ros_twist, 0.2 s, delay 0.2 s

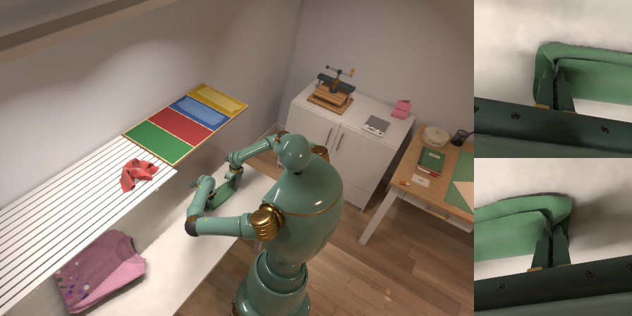R 464 -128 812, 1 8 -100, -10 -99 -8, 3. L 487 85 813, 6 -8 -100, -10 -99 7, 3. Base. Camera -210 963 2302, 37 -61 -70, -81 -58 8

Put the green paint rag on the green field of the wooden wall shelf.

right_twist: {linear: {x: 0.000, y: -0.002, z: 0.089}, angular: {x: 0.01, y: -0.04, z: 0.00}}
right_gripper: {position: 0.003}
left_twist: {linear: {x: -0.001, y: -0.001, z: 0.086}, angular: {x: 0.00, y: 0.00, z: 0.00}}
left_gripper: {position: 0.004}
cmd_vel: {linear: {x: 0.000, y: 0.000}, angular: {z: 0.00}}
